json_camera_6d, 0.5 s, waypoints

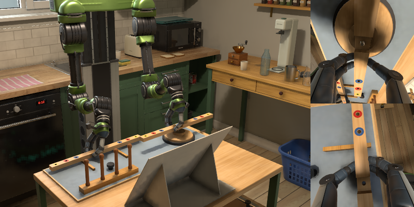R -294 229 1748, -38 92 -1, -65 -26 72, 23, tips 0 -21 144, 12 20 146, -12 20 146. L 91 119 1903, -18 96 22, 64 28 -71, 24, tips 0 18 145, 12 -23 145, -12 -23 146. Base. Camera 847, 0 -94 -34
{"right": {"position": [-0.294, 0.229, 1.748], "rotation": [-0.661, -0.279, -0.697, -0.646, -0.261, 0.717], "gripper": 0.023, "thumb": [0.000, -0.021, 0.144], "index": [0.012, 0.020, 0.146], "middle": [-0.012, 0.020, 0.146]}, "left": {"position": [0.091, 0.119, 1.903], "rotation": [0.743, -0.008, 0.669, 0.643, 0.284, -0.711], "gripper": 0.024, "thumb": [0.000, 0.018, 0.145], "index": [0.012, -0.023, 0.145], "middle": [-0.012, -0.023, 0.146]}, "base": [0.000, 0.000, 0.000]}

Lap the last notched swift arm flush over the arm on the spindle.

{"right": {"position": [-0.294, 0.216, 1.743], "rotation": [-0.654, -0.282, -0.702, -0.652, -0.260, 0.712], "gripper": 0.008, "thumb": [0.000, 0.008, 0.129], "index": [0.012, -0.005, 0.136], "middle": [-0.012, -0.004, 0.136]}, "left": {"position": [0.091, 0.119, 1.903], "rotation": [0.744, -0.010, 0.668, 0.642, 0.284, -0.712], "gripper": 0.010, "thumb": [0.000, -0.007, 0.133], "index": [0.012, 0.002, 0.134], "middle": [-0.012, 0.001, 0.137]}, "base": [0.000, 0.000, 0.000]}
